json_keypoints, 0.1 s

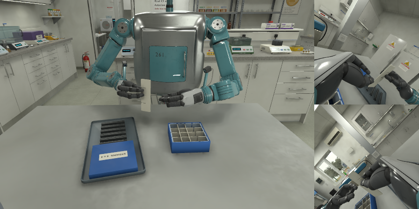R 488 -81 182, 35 94 0, 94 -35 1, 0, tips 15 39 124, 21 52 126, 4 53 126. L 509 7 166, -28 -94 -19, -96 29 -2, 4, tips 15 -33 125, 16 -60 126, 6 -44 74. Base. Camera 1146 47 438, -90 -9 -42, -10 99 0
{"right": {"points": [445.8, -193.3, 181.6, 479.0, -77.5, 181.8, 497.7, -84.6, 182.0], "thumb": [14.6, 39.2, 124.4], "index": [21.1, 51.7, 125.7], "middle": [3.8, 53.3, 125.8]}, "left": {"points": [543.3, 119.3, 189.0, 497.7, 10.1, 165.6, 520.9, 3.0, 166.0], "thumb": [15.2, -32.9, 124.7], "index": [15.9, -60.4, 125.8], "middle": [6.4, -43.9, 74.3]}, "base": [0.0, 0.0, 0.000]}

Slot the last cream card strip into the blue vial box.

{"right": {"points": [445.7, -193.1, 181.7, 478.7, -77.3, 181.9, 497.6, -84.4, 182.0], "thumb": [15.0, 46.1, 122.4], "index": [20.3, 47.5, 124.5], "middle": [3.8, 50.3, 123.8]}, "left": {"points": [532.2, 105.0, 183.3, 494.0, -9.0, 175.3, 517.4, -14.3, 173.9], "thumb": [15.1, -32.7, 124.7], "index": [15.9, -60.2, 125.8], "middle": [6.4, -43.4, 74.1]}, "base": [-0.1, -0.2, 0.000]}
